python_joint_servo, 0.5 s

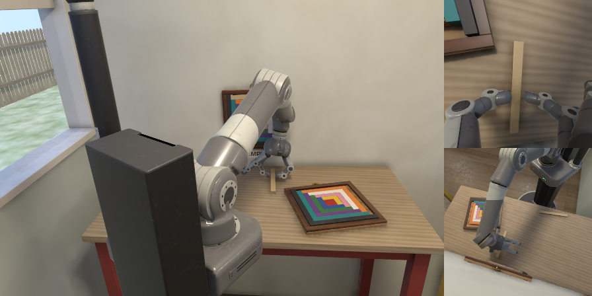R joints -9 63 18 64 -32 77 -123, 671 232 876, -20 5 -98, -56 82 16, 21, tips 0 -23 158, 30 124 157, 0 21 160, -30 119 162. Torso joints 805. Base. Camera -383 -481 1573, 66 63 -40, 67 -74 -6
arm.servo_j([-0.150, 1.097, 0.316, 1.112, -0.564, 1.351, -2.147])
arm.gripper.move(0.021)
arm.move_thumb(0.000, -0.023, 0.158)
arm.move_index(0.030, 0.124, 0.157)
arm.move_middle(0.000, 0.021, 0.160)
arm.move_ring(-0.030, 0.119, 0.162)
torso.move(0.805)
base.move(0.000, 0.000, 0.000)

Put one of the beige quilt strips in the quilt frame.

arm.servo_j([-0.151, 1.114, 0.314, 1.118, -0.560, 1.314, -2.131])
arm.move_middle(0.000, 0.020, 0.160)
arm.move_ring(-0.030, 0.124, 0.157)
